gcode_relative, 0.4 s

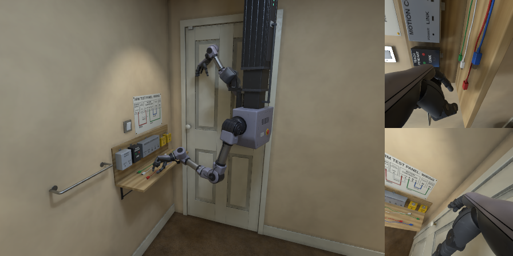R 514 -74 1561, 0 0 -100, 100 0 0, 96, tips 15 -12 123, 26 105 124, 5 106 125, -16 106 122, -40 102 103. L 497 481 886, -6 79 -61, -94 -25 -23, 15, tips 15 -25 124, 22 -67 126, 5 -43 75, -11 -40 66, -27 -38 60. Base. Camera -590 1329 1532, 64 -73 -24, -76 -65 0

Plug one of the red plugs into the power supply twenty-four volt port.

T2 G91 G1 X40.8 Y22.1 Z-13.7 A-3.7 B2.4 C7.9 S15.5
